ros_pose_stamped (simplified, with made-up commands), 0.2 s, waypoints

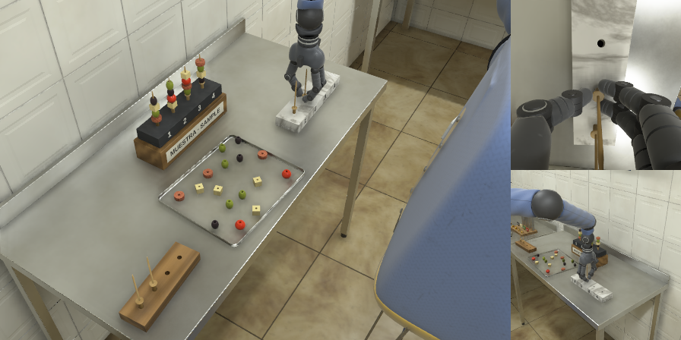R 694 -524 68, -1 0 -100, -100 -7 1, 6, tips 0 -16 177, 15 12 178, -15 13 178. Base. Camera 46 667 1070, 41 -58 -71, -82 -58 0
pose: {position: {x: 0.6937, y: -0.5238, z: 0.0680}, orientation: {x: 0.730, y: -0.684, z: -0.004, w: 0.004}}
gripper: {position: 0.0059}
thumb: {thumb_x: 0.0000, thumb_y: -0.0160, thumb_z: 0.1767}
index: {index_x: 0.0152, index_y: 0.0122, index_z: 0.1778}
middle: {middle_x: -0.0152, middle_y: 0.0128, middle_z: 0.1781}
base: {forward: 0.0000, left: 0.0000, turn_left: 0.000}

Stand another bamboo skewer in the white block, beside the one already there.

pose: {position: {x: 0.6931, y: -0.5239, z: 0.0668}, orientation: {x: 0.730, y: -0.684, z: -0.003, w: 0.004}}
gripper: {position: 0.0045}
